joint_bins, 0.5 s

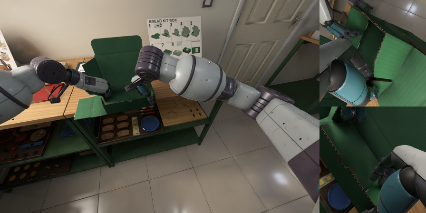R joints 94 36 -63 118 41 -94 40, 701 -57 902, 3 -22 -97, 92 38 -6, 69, tips 21 13 153, 30 103 155, 6 103 154. L joints 101 54 -72 106 86 -50 -58, 776 155 895, 52 2 -85, 7 100 6, 0, tips 21 -49 152, 28 -66 153, 6 -67 153. Torso joints 370. Base. Camera 231 -18 1320, 67 -16 -73, -23 -97 0

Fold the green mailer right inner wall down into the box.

132 120 125 117 131 106 136 149 128 128 128 128 128 128 128 128 128 128 128 128 128 128 128 128 0 128 128 128 128 128 128 128 128 128 128 128 128 128
